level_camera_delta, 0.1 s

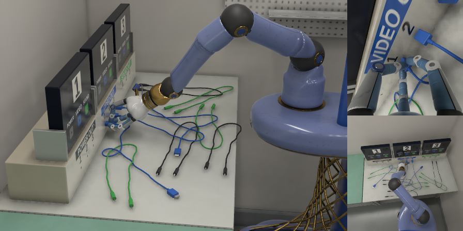R -205 798 1657, -81 56 14, 56 83 -9, 8, tips 0 -5 140, 15 3 144, -16 3 144. Base. Camera 1645, 0 42 91, 100 -1 0

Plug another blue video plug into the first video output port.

R501500500500500500492t500503498i476493486m524494487 B500500500
